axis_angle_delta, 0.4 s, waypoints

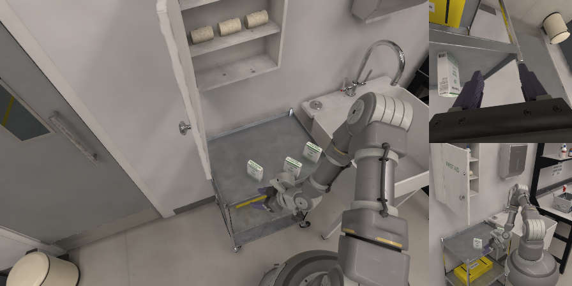R 305 -281 112, 72 0 -69, 8 99 9, 60. Camera 188 97 997, 36 -50 -79, -88 -45 -12

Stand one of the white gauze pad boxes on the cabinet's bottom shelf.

position: -2.2 -11.2 -1.6; rotation: -0.37 -0.75 -0.54 21.1
